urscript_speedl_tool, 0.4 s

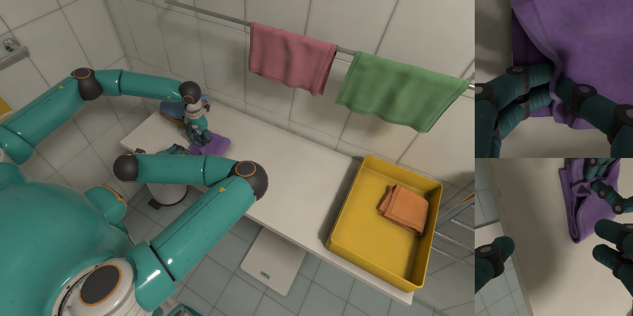R -210 711 524, 30 75 59, 48 -65 58, 66, tips 0 -42 146, 12 41 147, -12 41 147. L -158 775 674, 2 100 0, 85 -1 -52, 0, tips 0 9 143, 12 -8 145, -12 -9 145. Base. Camera 1667, -2 79 61, 100 2 0

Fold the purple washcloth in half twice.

speedl(in_tool([0.000, 0.000, 0.000, 0.00, 0.00, 0.00]), a=5) # right
rq_move(121) # right
set_thumb([0.000, 0.000, 0.000]) # right
set_index([0.000, 0.000, 0.000]) # right
set_middle([0.000, 0.000, 0.000]) # right
speedl(in_tool([0.002, 0.005, 0.000, 0.02, 0.00, 0.00]), a=5) # left
rq_move(255) # left
set_thumb([0.000, -0.003, -0.001]) # left
set_index([0.000, 0.003, -0.001]) # left
set_middle([0.000, 0.004, -0.001]) # left
set_base([0.000, 0.000, 0.000])
